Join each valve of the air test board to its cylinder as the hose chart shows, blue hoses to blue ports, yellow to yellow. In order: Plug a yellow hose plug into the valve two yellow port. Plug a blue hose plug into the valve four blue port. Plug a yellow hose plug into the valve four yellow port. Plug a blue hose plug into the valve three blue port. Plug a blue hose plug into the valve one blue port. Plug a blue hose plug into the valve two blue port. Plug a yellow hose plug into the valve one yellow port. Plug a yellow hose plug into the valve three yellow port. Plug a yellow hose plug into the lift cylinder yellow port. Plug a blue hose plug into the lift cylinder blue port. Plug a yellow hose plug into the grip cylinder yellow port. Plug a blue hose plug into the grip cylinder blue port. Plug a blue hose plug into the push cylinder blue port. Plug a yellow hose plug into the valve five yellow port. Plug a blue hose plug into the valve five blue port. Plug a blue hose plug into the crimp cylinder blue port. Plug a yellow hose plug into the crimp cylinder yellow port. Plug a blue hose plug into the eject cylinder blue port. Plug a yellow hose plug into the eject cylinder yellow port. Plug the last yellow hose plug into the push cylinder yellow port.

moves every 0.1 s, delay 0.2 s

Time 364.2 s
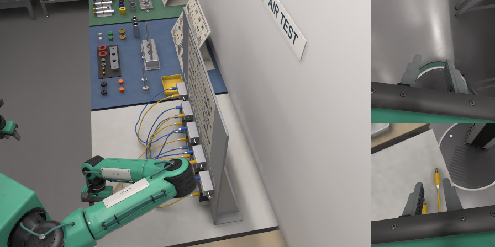C550 R417827400500588453400500500032e495740392 L315806484504596526599499486040e220745463

R500502498
hold
hold
hold
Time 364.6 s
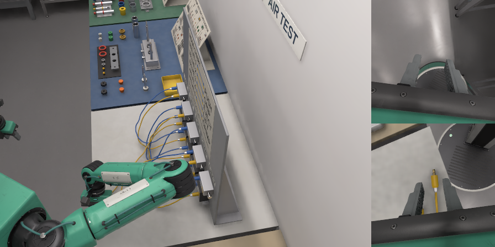C550 R417830399500589454400500500032e495742393 L315806484504596526599499486040e220745463

hold
R501500499
hold
R501500499
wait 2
R499506496500502500503
R498513494500504500496
R499518494499505500500
